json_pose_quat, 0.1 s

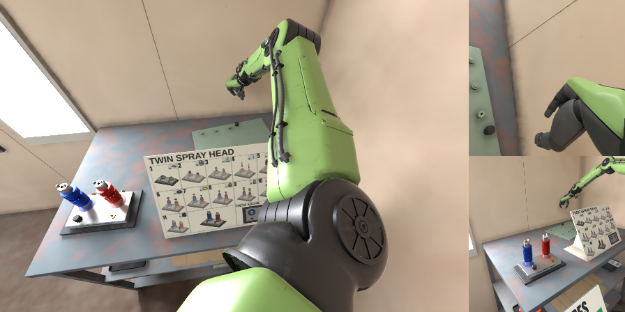R 556 -677 1031, 3 -44 -90, 100 -3 5, 18, tips 15 24 125, 15 70 125, 7 44 74, -10 41 66. Base. Head -52 50. Camera 98 -61 1505, 39 -51 -77, -79 -61 0
{"arm": {"position": [0.556, -0.677, 1.031], "rotation": [0.173, 0.702, 0.676, -0.145], "gripper": 0.018, "thumb": [0.015, 0.024, 0.125], "index": [0.015, 0.070, 0.125], "middle": [0.007, 0.044, 0.074], "ring": [-0.010, 0.041, 0.066]}, "base": [0.000, 0.000, 0.000], "head": [-0.909, 0.873]}

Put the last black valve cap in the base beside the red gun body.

{"arm": {"position": [0.556, -0.677, 1.004], "rotation": [0.173, 0.702, 0.675, -0.145], "gripper": 0.019, "index": [0.015, 0.071, 0.126], "middle": [0.007, 0.044, 0.073]}}
